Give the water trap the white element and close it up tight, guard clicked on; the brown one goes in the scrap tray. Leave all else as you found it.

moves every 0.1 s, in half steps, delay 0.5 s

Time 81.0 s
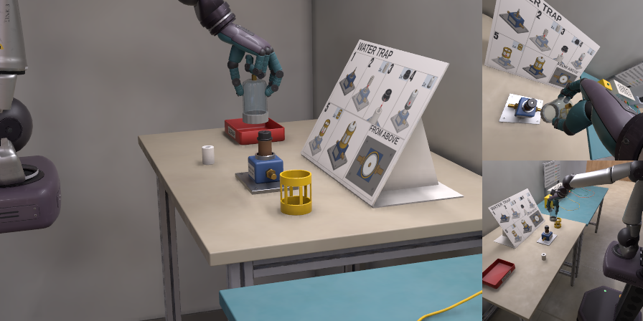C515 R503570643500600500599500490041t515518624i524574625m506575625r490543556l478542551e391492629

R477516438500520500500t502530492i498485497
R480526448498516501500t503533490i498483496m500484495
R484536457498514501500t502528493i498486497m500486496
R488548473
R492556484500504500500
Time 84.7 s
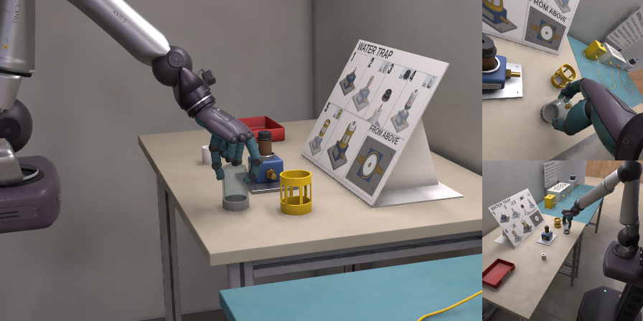C515 R493605618500600500593500462043t515516624i524574626m506575625r490543556l478542551e401494634

Rr500499505l500501504
Rt500501500l501499505
hold
Rr500500502
Rr500500501
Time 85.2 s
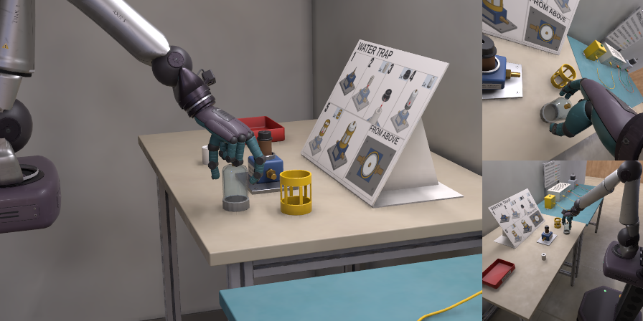C515 R493605618500600500593500462067t515505625i524587626m506588626r490541560l479540553e401494634

hold
hold
R499486498500502500500
R499472498500504500500
R498460501
R498454501500504500500
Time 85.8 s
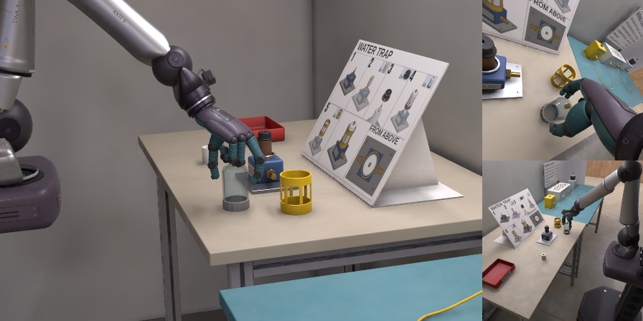C515 R493605618500600500593500462067t515506625i524587626m506588626r490540566l479539559e401494634

R499450503500508500500
R501446504500512500500
R504444509500520500500
R506446515500526500500
R506454521500532500500
R506462521500536500500
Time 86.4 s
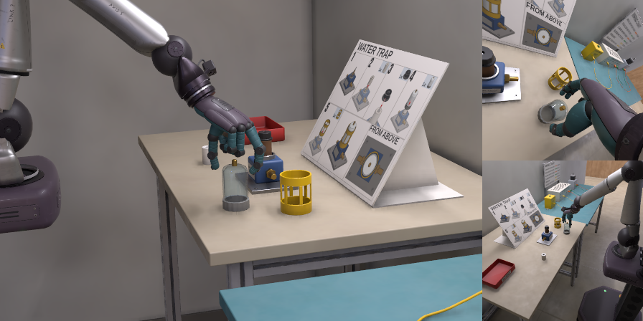C515 R493599618500600500592500460067t515506625i524587626m506588626r490540566l479539559e397493632

R507470525500538500500
R508474527500540500500
R510478533500542500500
R510482537500542500500
R513486540500542500500
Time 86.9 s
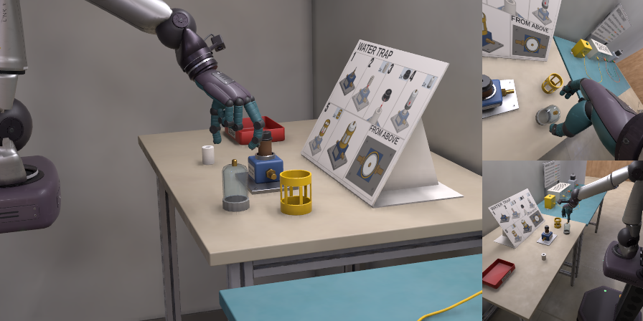C515 R494588620500600500584500446067t515506625i524587626m506588626r490540566l479539559e392492631

R516492541500542500500
R518498542500544500500
R519502544500544500500
R519502544501542502500
R517502545501542502500
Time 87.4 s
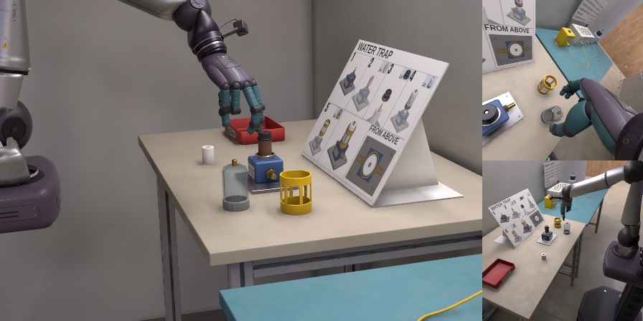C515 R496582627500600500563500422067t515506625i524587626m506588626r490540566l479539559e396493637

R517502545500542500500
R516502547500540500500
R515502546500538500500
R514502542502538499500
R514504537502536499500
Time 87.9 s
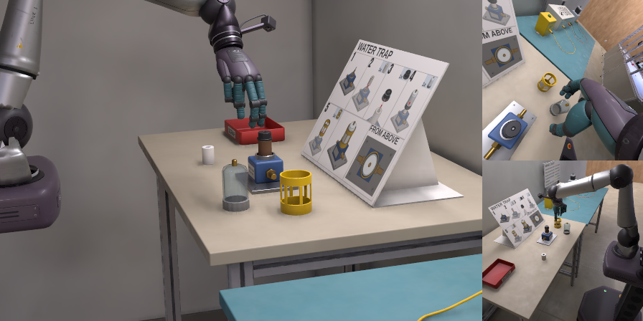C515 R501581637500600500534499406067t515506625i524587626m506588626r490540566l479539559e406498648

R513504536502534499500
R511506534501532502500
R509506531500532500500
R508512522500528500500
R508518516500526500500
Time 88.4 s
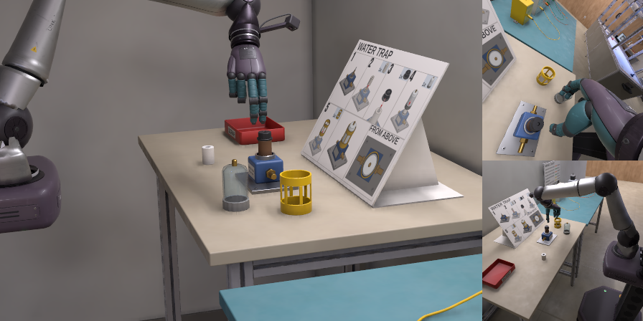C515 R505582648500600499503499400067t515506625i524587626m506588626r490540566l479539559e417507659

R504526509502522499500
R501528502502518499500
R499520496
hold
R499502498500502500500
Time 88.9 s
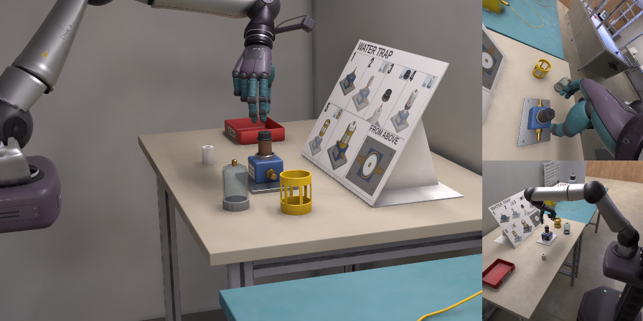C515 R507584656500600499477499403067t515506625i524587626m506588626r490540566l479539559e426515665

hold
hold
R499502496t500505500i500495500m500494500
R497506497t500511500i500489500m500488500
R499512498t500511500i500489500
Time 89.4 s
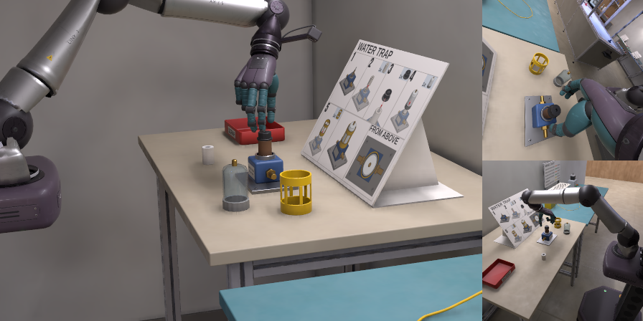C515 R508589657500600500466500406067t515506625i524587626m506588626r490540566l479539559e430519666

R499514498t500504500i500498500m500498500
R499516498t501516498i499493499m500493498r500501498l500500498
R499516496t500502499i500497499m500497499r500501500l500500501
R499516498t500513498i499490499m500491498r500501499l500500499
R499512498t499495501i500501501m500502501r500500501l500500501
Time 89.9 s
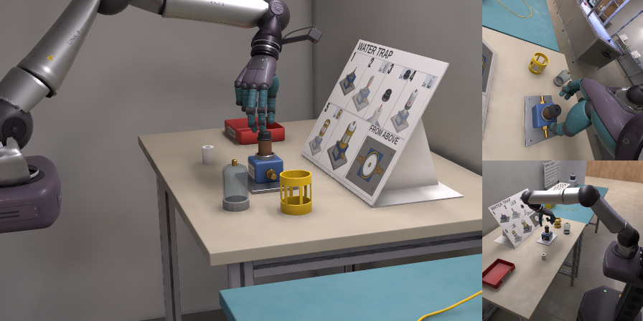C515 R508589657500600500465500406058t515510625i524583626m506583626r490540566l479539559e430520666

Ri500503501
Rm500504501
Rt500497500r500500501
hold
hold
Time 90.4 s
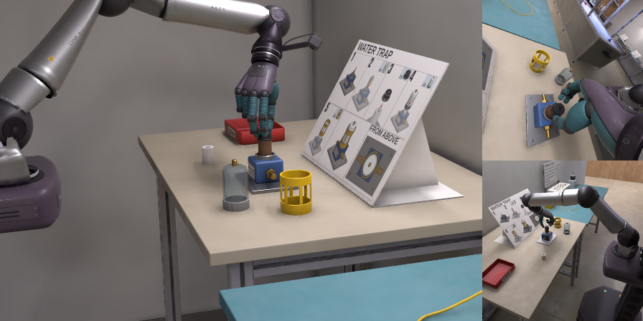C515 R508593657500600500465500406036t516522624i523573625m506573624r490541565l479539559e431521667

Rt500506500i500494500m500495500
Rt500505500
R497500497t500505500i500494500m500495500
Rt500504500i500493500m500495500
Rt500504500i500494500m500495500
Rt500504500i500493499m500495500
Rt500504500i500493499m500495500
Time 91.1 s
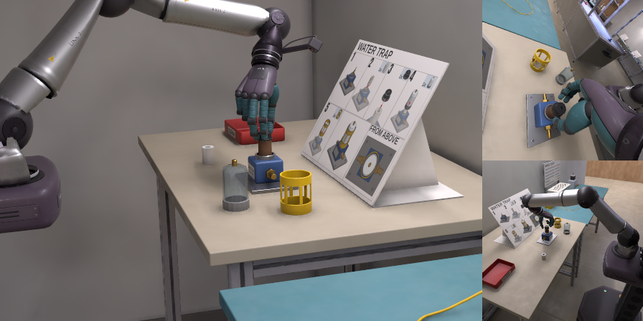C515 R508594657500600500465500406040t515519624i523575626m506575625r490540566l478539559e431521667

R499498498t500505500i500498499m500495500
Rt500505499i500497499m500498499
Rt501517495i498491497m500493497r500500498l501500498
Rt503527490i498485495m499488494r500500497
Rt502521493i498488496m500489495l501500497
